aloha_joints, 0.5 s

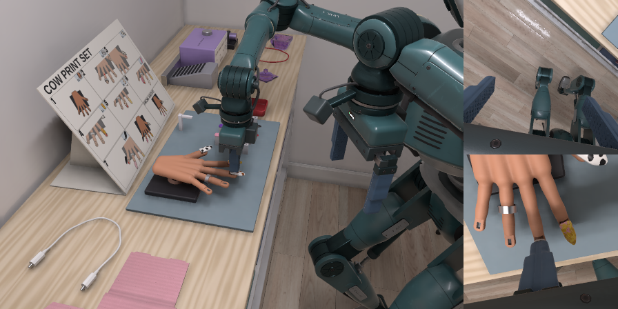R joints 107 24 -108 91 -75 79 -93, 481 -81 80, 1 0 -100, -40 -91 0, 0. L joints 127 52 -92 109 -59 107 -118, 367 219 277, 0 0 -100, 0 -100 0, 110. Torso joints 289. Base. Camera 635 644 666, -16 -78 -60, -98 19 1
[2.212, 0.904, -1.612, 1.904, -1.030, 1.866, -2.066, 1.00, 1.863, 0.413, -1.893, 1.592, -1.309, 1.370, -1.616, 0.00, 0.289, 0.000, 0.000, 0.000]

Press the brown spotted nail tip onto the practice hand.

[2.212, 0.904, -1.612, 1.904, -1.030, 1.866, -2.066, 1.00, 1.858, 0.412, -1.895, 1.592, -1.313, 1.366, -1.615, 0.00, 0.289, 0.000, 0.000, 0.000]
